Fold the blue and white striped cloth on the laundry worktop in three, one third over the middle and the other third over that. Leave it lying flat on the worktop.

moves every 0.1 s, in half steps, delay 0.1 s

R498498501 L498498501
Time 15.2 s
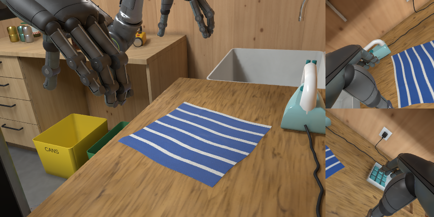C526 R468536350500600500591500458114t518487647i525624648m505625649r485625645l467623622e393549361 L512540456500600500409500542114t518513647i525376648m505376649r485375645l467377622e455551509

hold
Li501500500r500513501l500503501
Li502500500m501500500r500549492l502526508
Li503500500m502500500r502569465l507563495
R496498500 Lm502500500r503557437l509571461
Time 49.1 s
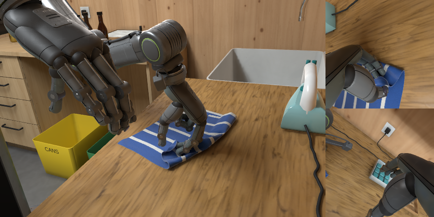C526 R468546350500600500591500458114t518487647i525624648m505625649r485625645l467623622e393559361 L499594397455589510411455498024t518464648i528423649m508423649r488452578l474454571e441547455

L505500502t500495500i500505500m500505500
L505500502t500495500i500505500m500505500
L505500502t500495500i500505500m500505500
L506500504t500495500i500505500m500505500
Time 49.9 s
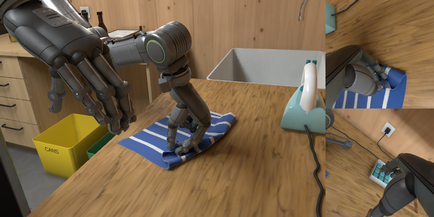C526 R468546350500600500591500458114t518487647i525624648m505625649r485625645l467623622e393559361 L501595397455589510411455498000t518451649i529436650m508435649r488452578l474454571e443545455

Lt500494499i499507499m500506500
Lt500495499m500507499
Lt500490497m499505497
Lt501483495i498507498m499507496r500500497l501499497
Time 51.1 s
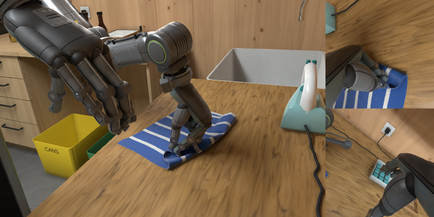C526 R468546350500600500591500458114t518487647i525624648m505625649r485625645l467623622e393559361 L501596397455589510411455498000t517451650i529440650m508437651r489451570l475453563e443545455

Lr499499497
hold
Lr499498499l500499499
Lr500498499
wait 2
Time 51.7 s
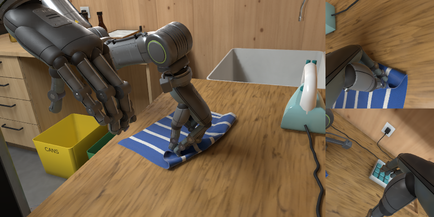C526 R468546350500600500591500458114t518487647i525624648m505625649r485625645l467623622e393559361 L501596397455589510411455498000t517451650i529440650m508437651r488449567l474451561e443545455

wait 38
L499484498496504497500
L498470492492508497500
L496452478488510497500
L495442465485512496500
L501438455482514495500
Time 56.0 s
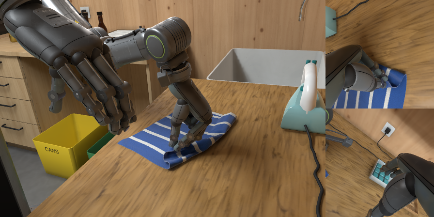C526 R468546350500600500591500458114t518487647i525624648m505625649r485625645l467623622e393559361 L501591395457590508410456504000t517451650i529440650m508437651r488449567l474451561e443545455

L509442452483514492500
L514452458486514493500
L513466467489512494500
L510478480
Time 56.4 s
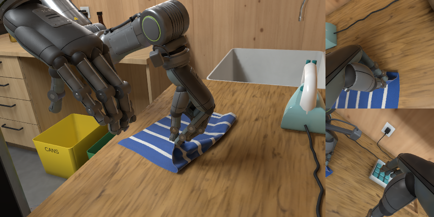C526 R468546350500600500591500458114t518487647i525624648m505625649r485625645l467623622e393559361 L503583387460592504409460514000t517451650i529440650m508437651r488449567l474451561e445541453

L506490493495504498500
L502494499
hold
hold
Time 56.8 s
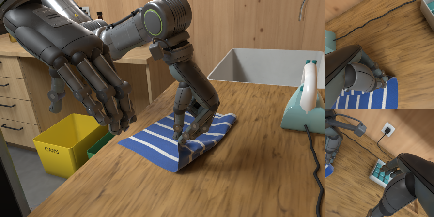C526 R468546350500600500591500458114t518487647i525624648m505625649r485625645l467623622e393559361 L504581385461592502409462518000t517451650i529440650m508437651r488449567l474451561e445540453

hold
hold
L497498504
hold
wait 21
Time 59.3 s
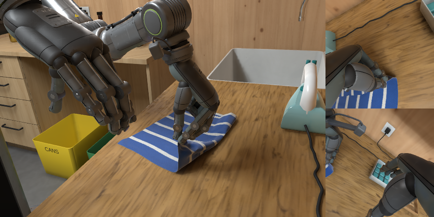C526 R468546350500600500591500458114t518487647i525624648m505625649r485625645l467623622e393559361 L504581385462592502409462518000t517451650i529440650m508437651r488449567l474451561e445540453

hold
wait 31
L481500516496504502500
L464504528495506503500
L447516538489506505500
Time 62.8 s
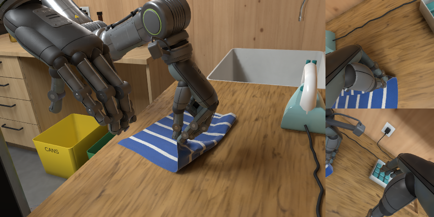C526 R468546350500600500591500458114t518487647i525624648m505625649r485625645l467623622e393559361 L502581386461592501410462520000t517451650i529440650m508437651r488449567l474451561e444543454

L442528542488506508500
L443542540487506510500
L448554535489504510500
L458560528489504510500
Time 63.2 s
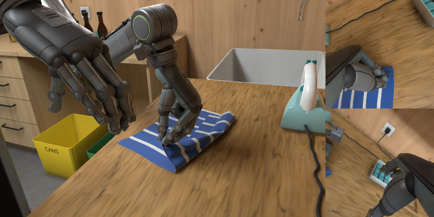C526 R468546350500600500591500458114t518487647i525624648m505625649r485625645l467623622e393559361 L493587392457590496412460525000t517451650i528440650m508437651r488449567l474451560e436555459

L467558520490504507500
L480542514
hold
hold
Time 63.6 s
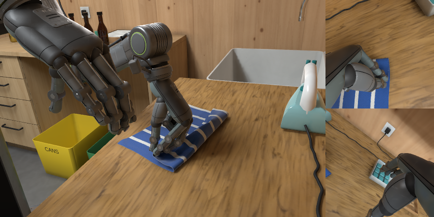C526 R468546350500600500591500458114t518487647i525624648m505625649r485625645l467623622e393559361 L489595394455589493414458528000t517451650i528440650m508437651r488449567l474451561e431561463

hold
hold
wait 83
L515476495504498498500
L534454488507498497500
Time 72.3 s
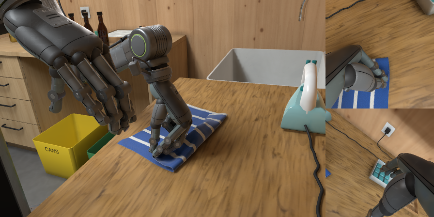C526 R468546350500600500591500458114t518487647i525624648m505625649r485625645l467623622e393559361 L490595394455589494414458528000t517451650i528440650m508437651r488449567l474451561e432560463

L554436475512496492500
L567436464515494489500
L572446456514492487500
L570460452512490488500
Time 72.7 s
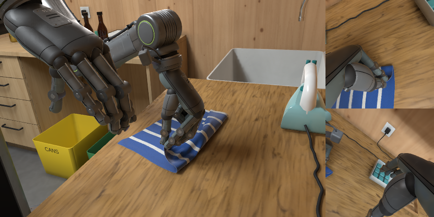C526 R468546350500600500591500458114t518487647i525624648m505625649r485625645l467623622e393559361 L500586389459591499411460522000t517451650i528440650m508437651r488449567l474451560e441548457

L559478457506492489500
L546490466
L528496480
hold
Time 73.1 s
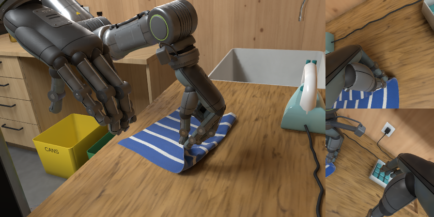C526 R468546350500600500591500458114t518487647i525624648m505625649r485625645l467623622e393559361 L509583383463593501409463518000t517451650i528440650m508437651r488449567l474451560e448537452

hold
hold
L496500502499500498500
hold
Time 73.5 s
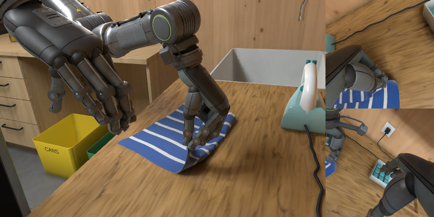C526 R468546350500600500591500458114t518487647i525624648m505625649r485625645l467623622e393559361 L509583382463593500409464518000t517451650i528440650m508437651r488449567l474451560e448536452

hold
hold
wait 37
L481498520499502503500
L464502537498504505500
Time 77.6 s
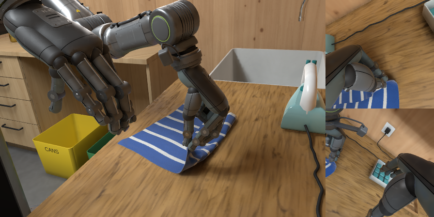C526 R468546350500600500591500458114t518487647i525624648m505625649r485625645l467623622e393559361 L509584382464593500408464518000t517451650i528440650m508437651r488449567l474451560e447537452

L448512549494504507500
L440524552491504509500
L440538548488506508500
L446548541488508508500
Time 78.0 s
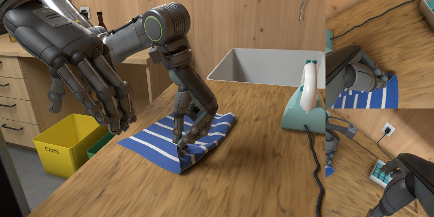C526 R468546350500600500591500458114t518487647i525624648m505625649r485625645l467623622e393559361 L501586389461592497410462521000t517451650i528440650m508437651r488449567l474451560e440550458

L455554532488508508500
L466554522490506507500
L478538515
L486520509497502504500
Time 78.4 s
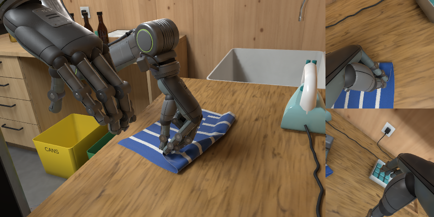C526 R468546350500600500591500458114t518487647i525624648m505625649r485625645l467623622e393559361 L495594393457590493412460527000t517451650i528440650m508437651r488449567l474451560e435559463

L494506505
hold
hold
hold
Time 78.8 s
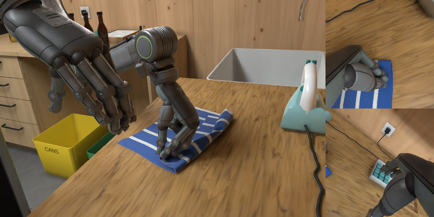C526 R468546350500600500591500458114t518487647i525624648m505625649r485625645l467623622e393559361 L494596394456590493413460528000t517451650i528440650m508437651r488449567l474451560e434559463

hold
L496494502t501491497i499501499m499502497r500501502l501501502
L493492503498502501500t501509499i500487501m500488499r500504504l501502507
L489490505t501515499i500478500m499484498r500502510l501502506
L486492509496502500500t501525499i500478499m500481499r500501508
L485490509496504500500t500517499m500488500l500500502
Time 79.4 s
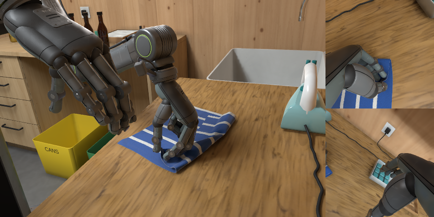C526 R468546350500600500591500458114t518487647i525624648m505625649r485625645l467623622e393559361 L493595394456589492413460529026t518465648i528420650m507421648r488452576l475453567e433560463

L481490511494506501500r500500503l500500502
L478490515492510502500i500499500l500500502
L474492519489514501500l500500502
L472490524486518498500
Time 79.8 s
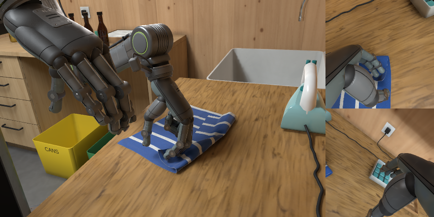C526 R468546350500600500591500458114t518487647i525624648m505625649r485625645l467623622e393559361 L489594396456589491415461535041t518474648i528415649m508415649r488452579l474453569e431563465

L467490529484522499500l500500501
L465486534483524497500l501501501
L469474539484524499500
L478458543484522499500
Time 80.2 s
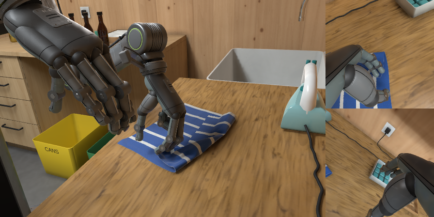C526 R468546350500600500591500458114t518487647i525624648m505625649r485625645l467623622e393559361 L484592400456589488419466548041t518474648i528415649m508415649r488452579l475454571e427568470

L494438545487518500500
L505430544491514500500
L509442533
hold
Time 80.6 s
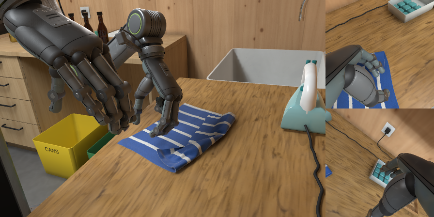C526 R468546350500600500591500458114t518487647i525624648m505625649r485625645l467623622e393559361 L484582407456589487423470557041t518474648i528415649m508415649r488452579l475454571e431569476

L502484508498502501500
L499492503
hold
hold
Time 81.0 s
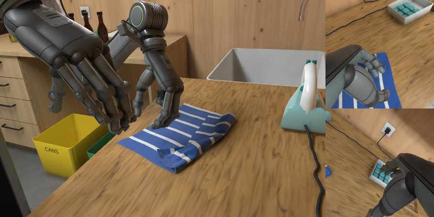C526 R468546350500600500591500458114t518487647i525624648m505625649r485625645l467623622e393559361 L485581407455588486424470558041t518474648i528415649m508415649r488452579l475454571e433569477

L529498529503510492500
L557500555504518485500
L580504577507526477500
L588508585506530475500
